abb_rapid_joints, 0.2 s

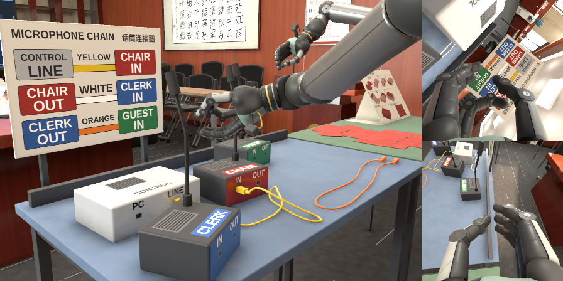R joints 94 53 -79 54 -73 40 113, 703 -344 1102, 36 72 -59, 93 -29 22, 4, tips 0 -12 145, 23 10 147, 0 10 147, -23 10 147. L joints 89 68 -119 120 16 -64 -56, 657 356 994, 92 24 -30, 11 57 82, 29, tips 0 8 144, 23 -26 146, 0 -38 146, -23 19 112. Torso joints 706. Base. Camera 227 1100 1135, 47 -86 -22, -88 -48 0
T_ROB_R: MoveAbsJ [94.5,52.7,-79.0,54.2,-72.7,39.5,112.9], vmax, fine, tool0;
T_ROB_R: g_MoveTo 4.2;
T_ROB_R: Set_thumb [0.0,-11.9,145.0];
T_ROB_R: Set_index [23.0,9.9,146.8];
T_ROB_R: Set_middle [0.0,10.0,146.8];
T_ROB_R: Set_ring [-23.0,9.9,146.8];
T_ROB_L: MoveAbsJ [89.3,68.1,-119.1,119.5,16.5,-63.6,-56.3], vmax, fine, tool0;
T_ROB_L: g_MoveTo 28.7;
T_ROB_L: Set_thumb [0.0,8.3,143.9];
T_ROB_L: Set_index [23.0,-26.5,146.4];
T_ROB_L: Set_middle [0.0,-38.1,146.3];
T_ROB_L: Set_ring [-23.0,19.3,112.2];
Set_torso [705.7];
Set_base [0.0,0.0,0.0];

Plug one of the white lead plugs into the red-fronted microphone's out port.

T_ROB_R: MoveAbsJ [94.5,53.0,-78.8,54.7,-72.7,39.4,113.1], vmax, fine, tool0;
T_ROB_R: g_MoveTo 4.8;
T_ROB_R: Set_thumb [0.0,-12.6,145.2];
T_ROB_R: Set_index [23.0,10.2,146.9];
T_ROB_R: Set_middle [0.0,10.2,146.9];
T_ROB_R: Set_ring [-23.0,10.2,146.9];
T_ROB_L: MoveAbsJ [89.3,68.2,-119.4,119.8,17.6,-63.7,-56.8], vmax, fine, tool0;
T_ROB_L: g_MoveTo 28.4;
T_ROB_L: Set_index [23.0,-26.0,146.1];
T_ROB_L: Set_middle [0.0,-38.0,146.3];
T_ROB_L: Set_ring [-23.0,19.0,111.9];
Set_base [42.7,21.5,-2.0];
